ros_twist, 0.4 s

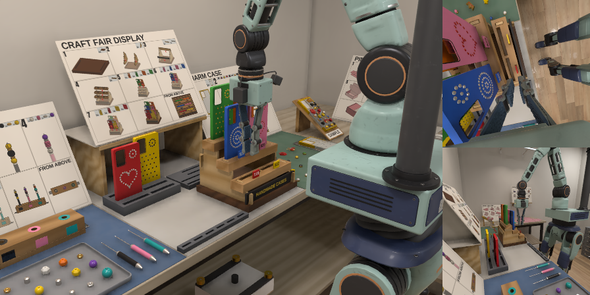R 392 -29 167, 0 -3 -100, -100 0 0, 14. Base. Camera -320 854 575, 64 -69 -34, -73 -68 0

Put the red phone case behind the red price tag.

twist: {linear: {x: 0.108, y: 0.192, z: 0.043}, angular: {x: 0.02, y: 0.00, z: 0.00}}
gripper: {position: 0.019}
cmd_vel: {linear: {x: 0.000, y: 0.000}, angular: {z: 0.000}}
